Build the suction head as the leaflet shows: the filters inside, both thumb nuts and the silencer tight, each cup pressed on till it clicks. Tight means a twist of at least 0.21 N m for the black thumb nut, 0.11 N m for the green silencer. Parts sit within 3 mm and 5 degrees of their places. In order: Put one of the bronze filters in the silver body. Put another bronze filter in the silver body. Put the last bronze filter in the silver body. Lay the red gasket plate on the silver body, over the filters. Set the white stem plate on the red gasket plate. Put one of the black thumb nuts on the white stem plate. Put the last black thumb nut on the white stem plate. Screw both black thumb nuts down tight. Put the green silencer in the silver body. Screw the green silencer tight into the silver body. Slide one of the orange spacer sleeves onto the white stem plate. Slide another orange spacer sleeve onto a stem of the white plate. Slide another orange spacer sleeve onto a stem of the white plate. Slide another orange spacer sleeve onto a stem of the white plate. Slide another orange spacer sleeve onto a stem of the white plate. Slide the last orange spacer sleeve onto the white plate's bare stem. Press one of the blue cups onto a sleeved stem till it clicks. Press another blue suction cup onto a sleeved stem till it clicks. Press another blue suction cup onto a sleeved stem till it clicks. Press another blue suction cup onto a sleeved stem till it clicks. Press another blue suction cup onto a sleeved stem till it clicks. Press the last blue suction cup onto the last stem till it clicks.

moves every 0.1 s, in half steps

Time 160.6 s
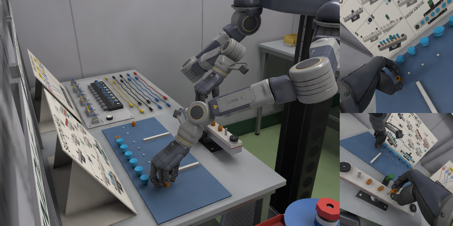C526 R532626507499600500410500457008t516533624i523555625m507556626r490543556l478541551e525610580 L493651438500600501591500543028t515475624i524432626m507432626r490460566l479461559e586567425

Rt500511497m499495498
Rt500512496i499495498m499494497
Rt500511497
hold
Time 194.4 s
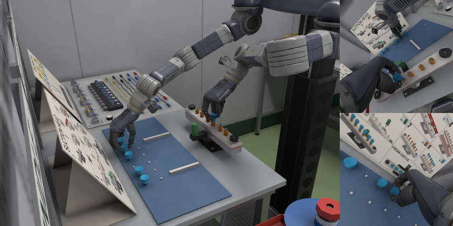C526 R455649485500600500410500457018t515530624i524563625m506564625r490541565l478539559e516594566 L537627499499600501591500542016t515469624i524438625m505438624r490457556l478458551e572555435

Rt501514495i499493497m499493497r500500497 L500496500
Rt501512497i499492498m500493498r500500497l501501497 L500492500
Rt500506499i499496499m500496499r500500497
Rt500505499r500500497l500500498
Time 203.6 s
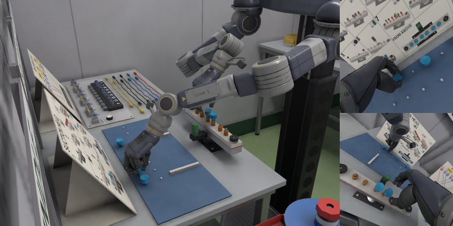C526 R528621509500600500410500457039t515520625i524573626m506574626r490541561l479539556e520604583 L471648451500600501590500543015t515468624i524438625m506438625r490457556l478458551e567569442

R417492550l500500502e501488593 L538450522
R412498553r500500502e511494591 L565444536
R407504550r500500502e518496582 L584448543
R404506543r500500502l501500501e520494568 L593454547
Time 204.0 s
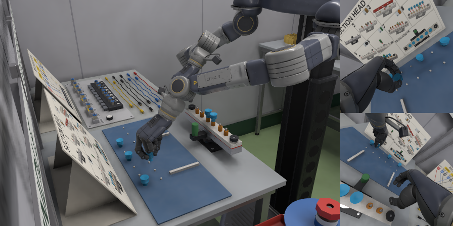C526 R509621520500600501410500457039t515520625i524574626m506574626r490541563l478539558e522602602 L483637458499600500590501543015t515468624i524438625m506438625r490457556l478458551e574559433

R402508533r500500502e514492548 L595460549
R400512523e507490529 L595464549
R401516504r500499501l500500501e495490507 L596468551
R406516485r500499501e483486485 L596470551
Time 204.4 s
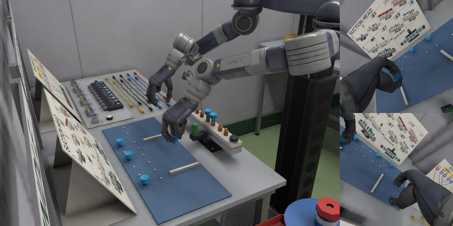C526 R486624525500600501410501457039t515520625i523574626m506574626r490541565l479539559e523600609 L504628469499600500590501543015t515468624i524438625m506438625r490457556l478458551e582551427

R418520459e473484460 L598472550
R430522435e467484439 L598474552
R445522416e467484422 L598476552
R458520406e469482412 L596480551
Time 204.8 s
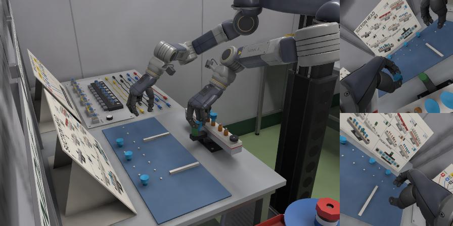C526 R470629513501600501410501457039t515520625i523574626m506574626r490540566l479539560e517596598 L525623480499600500590501543015t515468624i524438625m506438625r490457556l478458551e586545426

R469522400e476480407 L587488546
R476522396e483480401 L571494539
R480522394e493480398 L549504528
R485524397e501480396 L531510517
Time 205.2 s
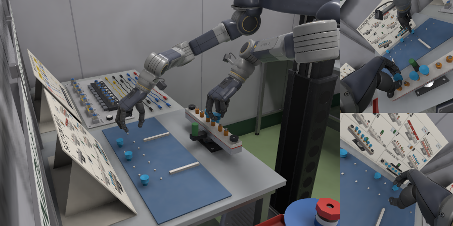C526 R463634491500600501410501457039t515520625i523574626m506574626r490540566l479539560e513591577 L540621488499600501590500543015t515468624i524438625m506438625r490457556l478458551e584545427

R491522408e507478408 L515508508
R496522426
R500518449
R503514471 L503498504
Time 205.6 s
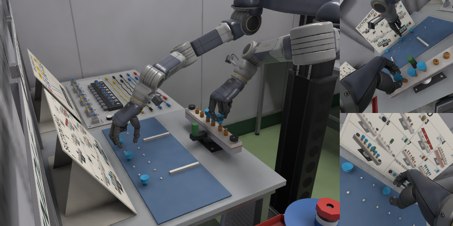C526 R460639476500600501410501457039t515520625i523574626m506574626r490540566l479539560e514588560 L541623488500600501590500543017t515469625i524437625m506437625r490457556l478458551e583546428

R504508487
hold
hold
hold
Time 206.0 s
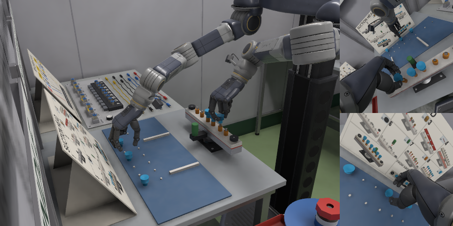C526 R460640474500600501410500457039t515520625i523574626m506574626r490540566l479539560e515588559 L542622488500600501591500543017t515470625i524437625m506437625r490457556l478458551e583546428

hold
hold
L500500502
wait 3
R502510502 L503502504t502488496i498506498
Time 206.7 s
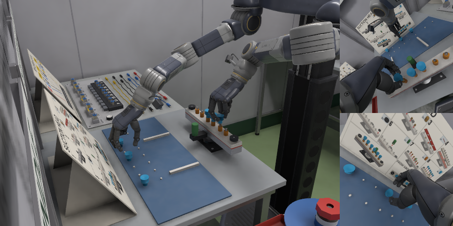C526 R460640474500600501410500457039t515520625i523574626m506574626r490540566l479539560e515588559 L541623489500600501590500543018t515470625i524437625m506437625r490457556l478458551e583546428

R502524502 L503506504
R504532501 L501508504
R504534501 L500508502
R502526502 L502508502
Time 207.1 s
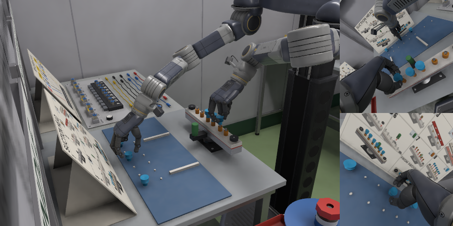C526 R460648474500600501410500457039t515520625i523574626m506574626r490540566l479539560e516590558 L541624489500600501591500542018t516470624i523437625m506437625r490457556l478458551e582547428

R502516502 L502508502
R502508502
hold
hold
hold
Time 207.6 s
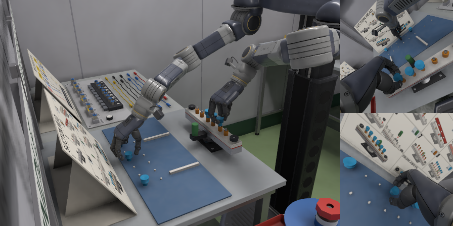C526 R460649474500600501410500457039t515520625i523574626m506574626r490540566l479539560e517591557 L541625489500600501591500543018t516470624i523437625m506437625r490457556l478458551e582548428

hold
Rt500505500i500494500m500495500 L502506502t501485496i499508497m500506498
Rt500506500m500494500 L502514502t502476491i498513495m500510496
Rt500506500i500493500m500494500 L502516502t503470487i498516494m500513494
Rt500505500i500494500m500494500 L502518502t504469487
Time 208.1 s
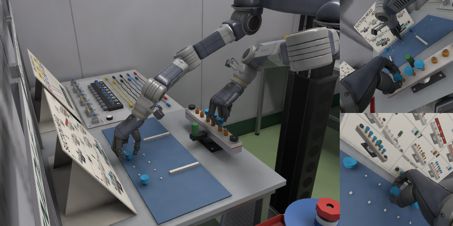C526 R461649474499600501410500457028t515525625i524568626m506568626r490540566l479539560e517591557 L541627489499600501591500543016t515469624i523438625m506438624r490457556l478458551e581549428

Rt500501499i500498499m500499499 L502518502
Rt500509498i500495498m500495498r500500499l500500499 L502518502t503470488m499513495
Rt499503500i500499500m500498500r500500501
Rt500506499i500496500m500497500r500500499
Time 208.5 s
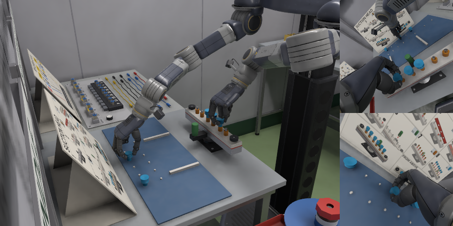C526 R461649474499600501410500457020t515529624i524564625m506565625r490540566l479539559e517591557 L542627489499600501590501543016t515469624i524438625m506438624r490457556l478458551e581550428

Rt501514496i499492498m500493498r500500498l500500498 L502510500
Rt502520493i498489497m499490496r500500497l501500497 L502502500
Rt502514495i499492497m499493496r500500497 L502498502
Rt501511497i499493498m500494498r500500497l501501498 L502494502
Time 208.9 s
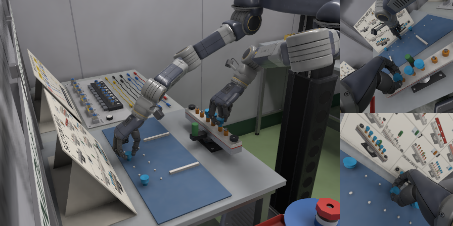C526 R460649474500600501410500457015t516532623i523562625m506563625r490540563l479539556e517591557 L542627489500600501590500543016t515470624i524438625m506438624r490457556l478458551e582549428

Rt501508498i499494498r500500497l500500498
Rt500507499i499495499m500496500r500500497l500500498
Rt500506499i499496499m500497499r500500497l500500498
Rt500505499i500497499m500498499l500501498
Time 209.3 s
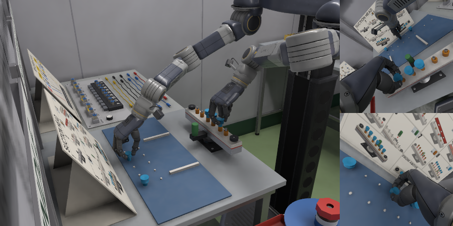C526 R460649474500600501410500457015t515531624i523561625m506562625r490540559l479540554e517591557 L542627489500600501590500543016t515470624i524438625m506438625r490457556l478458551e582549428

Rr500501499 L500496502t502477492i498511497m499511496
Rt501509498i500496499m500497499r500501499l500501499 Lt501492498i499504499m500504499
Ri499495499m500496499l500501499 L500498502t500501500i500499500m500499500
Rt501511497i499494499m499495498r499501498 Lt500502500i500498500m500498500
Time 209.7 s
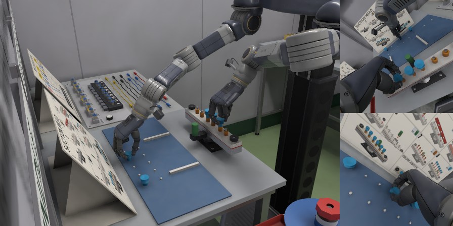C526 R460649474500600501410500457016t515531624i524561625m507562625r491541558l478541552e517591557 L542626489500600501590500543019t515471624i524437625m506437625r490457556l478458551e582549428

R502496502m499494498l500501499 L502496502t500502500i500496500m500496500
R507482505 L502494502t500503500i500496500m500496500
R514462510i499494498r500502499 L502492500t500509500i500492500m500492500r500501502l501502502e502488502
R537450524 L501484494t500507500m500493500r500502506l501503503
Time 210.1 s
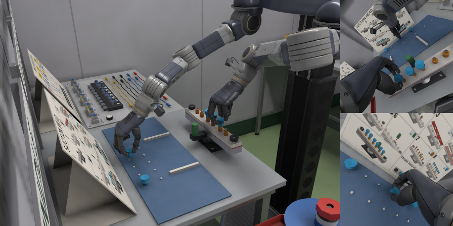C526 R462645474499600501410500457015t515532624i524561625m506562625r490542556l478542551e516591559 L541625489500600501590500543029t515476624i524432625m506432625r490458557l478459552e582548428

R562446540e486508561 L501476482t500504500i500495500r500501504l500502505
R580450551e489512567 L498476452r500501503
R587454556e496516563 L495484422r500500502l500500503
R591460558e503520556 L492492402
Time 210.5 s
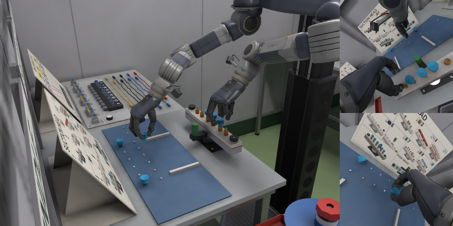C526 R477634484499600500410499457014t515532624i524561625m506561625r490543556l478542551e514594574 L540621478500600501591500543038t515480624i524427625m506427625r490459562l478461556e594543422

R593464557e504518550 L490498394r500500502l501500502e609512459
R593466557e507514543 L486502393r500500502e607542464
R591468560e508514537 L482504395r500500502l500500502e589542475
R593472559e510514533 L476508396r500500502
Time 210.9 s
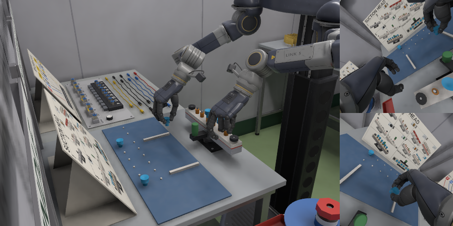C526 R497627497499600500410499457014t515532624i524561625m506561625r490543556l478542551e516598584 L537621455500600501590499543038t515480624i524427625m506427625r490459564l479461559e617548414

R593476561e511514527 L469510400l500500501
R593478561e510514523 L458512408
R591482560e511514514 L447514416
R582488551e510514509 L434518434
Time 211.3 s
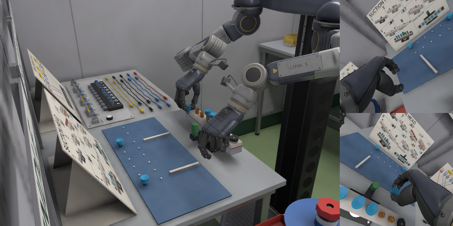C526 R517622510499600500410499457014t515532624i524560625m506561625r490543556l478542551e518601590 L528624434500600501591499542038t515480624i524427625m506427625r490459565l478461560e621549413

R568496543e509514505 L421520452
R548504531e509512505 L409522479
R528510520 L401524500
R514506510 L398524519
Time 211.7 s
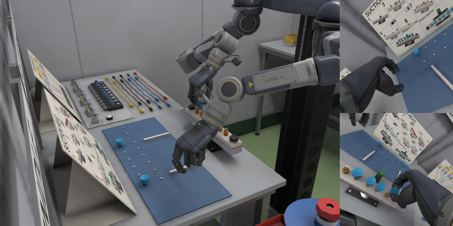C526 R528622516499600500410499457015t515531624i524561625m506562625r490543556l478542551e521604591 L508630427500600501591499542038t515480624i524427625m506427625r490459566l478461560e605555416

R505502505 L400524533
L404524543e400528547
R502500502 L408524546
L422522542
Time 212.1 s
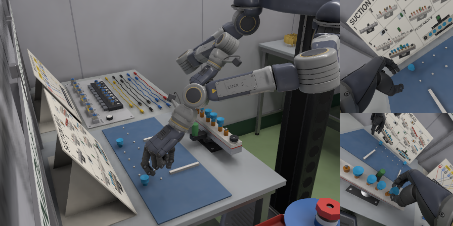C526 R528622517500600500410500457017t515530624i524561625m506562625r490543556l478542551e521604591 L487635434501600501591499542038t515480624i524427625m506427625r490459566l478461560e584561425

L437522537
L460520527
L479516518
L491508508
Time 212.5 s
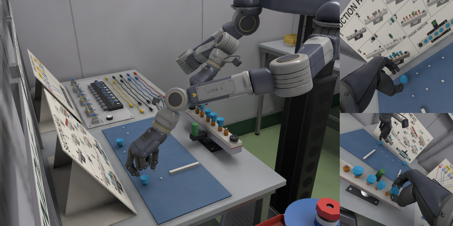C526 R528622517500600500410500457017t515529624i524562625m506562625r490543556l478542551e521604591 L477640439501600501591499543038t515480624i524427625m506427625r490459566l478461560e575567433

hold
hold
hold
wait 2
R500500500
